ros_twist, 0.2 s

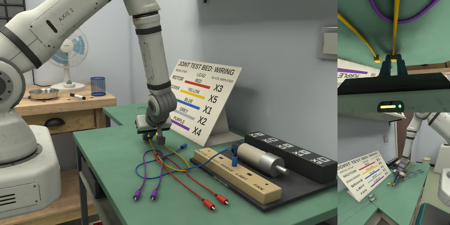R 497 217 21, 7 71 -70, -100 9 -1, 13. Base. Camera 124 -710 372, 43 87 -26, 90 -44 1

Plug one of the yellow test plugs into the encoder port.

twist: {linear: {x: 0.031, y: -0.095, z: 0.117}, angular: {x: -0.09, y: 0.07, z: 0.09}}
gripper: {position: 0.000}
cmd_vel: {linear: {x: 0.000, y: 0.000}, angular: {z: 0.00}}
